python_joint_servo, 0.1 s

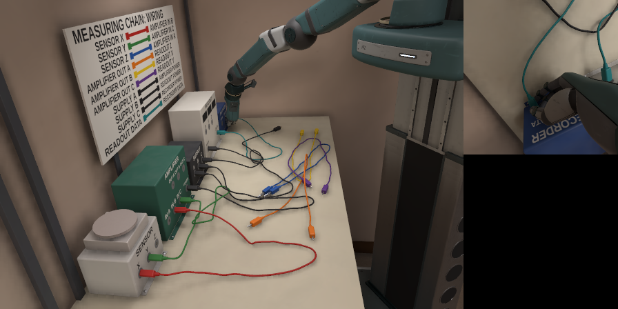R joints 72 107 17 31 -151, 266 -716 48, -2 -87 -50, 25 48 -84, 8, tips 20 40 122, 26 66 126, 5 61 124. Torso joints 849. Base. Camera 711 651 567, -28 -86 -44, -93 35 -9
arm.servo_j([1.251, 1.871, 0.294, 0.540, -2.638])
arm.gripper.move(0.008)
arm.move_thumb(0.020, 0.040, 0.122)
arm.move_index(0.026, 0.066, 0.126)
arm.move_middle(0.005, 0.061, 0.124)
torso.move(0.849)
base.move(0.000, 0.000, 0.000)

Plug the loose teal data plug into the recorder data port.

arm.servo_j([1.250, 1.825, 0.382, 0.485, -2.619])
arm.gripper.move(0.016)
arm.move_thumb(0.019, 0.035, 0.123)
arm.move_index(0.026, 0.070, 0.126)
arm.move_middle(0.003, 0.065, 0.125)
torso.move(0.848)
